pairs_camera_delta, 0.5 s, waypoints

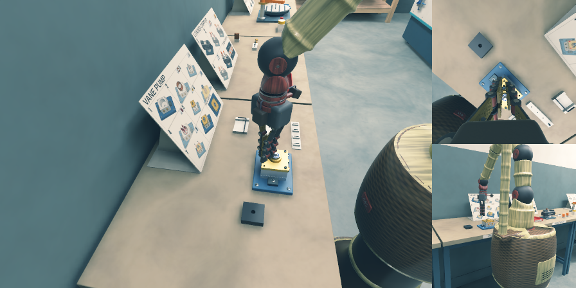R 139 25 698, 4 74 67, -60 -52 61, 7. Camera 613, -4 -74 -67

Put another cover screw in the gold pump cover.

position x=-1 y=+14 z=+9 rotation rx=-0.4 ry=-0.1 rz=+0.3 grip=-6
